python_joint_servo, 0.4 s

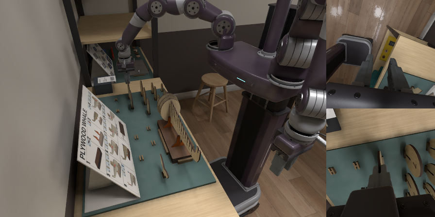R joints 35 62 16 63 0 39 65, 469 -479 122, 0 0 -100, -98 18 0, 4. L joints 43 16 32 113 2 20 -135, 287 398 229, 1 -1 -100, 100 0 1, 32. Torso joints 859. Base. Camera 743 583 708, -35 -73 -59, -90 44 -1
right.servo_j([0.618, 1.084, 0.280, 1.099, 0.000, 0.675, 1.132])
right.gripper.move(0.004)
left.servo_j([0.757, 0.273, 0.557, 1.967, 0.029, 0.343, -2.355])
left.gripper.move(0.032)
torso.move(0.859)
base.move(0.000, 0.000, 0.000)

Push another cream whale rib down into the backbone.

right.servo_j([0.621, 1.054, 0.280, 1.118, 0.001, 0.689, 1.128])
right.gripper.move(0.000)
left.servo_j([0.758, 0.273, 0.557, 1.968, 0.029, 0.343, -2.357])
